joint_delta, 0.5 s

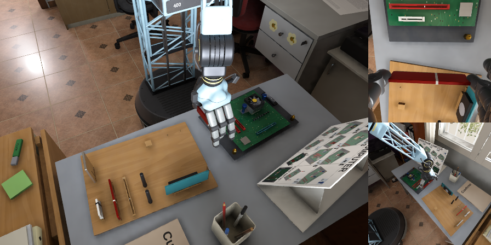R joints 10 41 -10 100 11 40 -28, 711 -205 888, 0 0 -100, 100 4 0, 126, tips 0 -76 176, 30 94 176, 0 73 179, -30 95 176. Torso joints 506. Camera 1146 -508 1552, -55 27 -79, 45 89 -1

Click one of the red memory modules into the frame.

R418480501580510441545485t500528502i500500500m500457499r500500500
